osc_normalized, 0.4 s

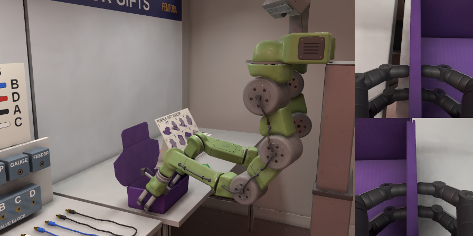R 563 -114 24, 54 1 -84, 3 -100 0, 5, tips 18 -11 127, 18 10 129, -18 10 129, -18 -12 126. L 551 125 20, 52 0 -86, 2 -100 1, 11, tips 19 15 128, 18 -12 126, -18 -12 127, -18 13 127. Base. Camera -128 1230 635, 43 -88 -20, -90 -44 0

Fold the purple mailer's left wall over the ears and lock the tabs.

[0.002, 0.000, 0.012, 0.000, 0.000, 0.000, 0.90, 0.000, -0.056, 0.023, 0.000, 0.124, 0.082, 0.000, 0.122, 0.083, 0.000, -0.082, 0.035, 0.000, 0.000, 0.000, 0.000, 0.000, 0.000, 0.85, 0.000, 0.000, 0.000, 0.000, 0.000, 0.000, 0.000, 0.000, 0.000, 0.000, -0.006, 0.000, 0.000, 0.000, 0.000]
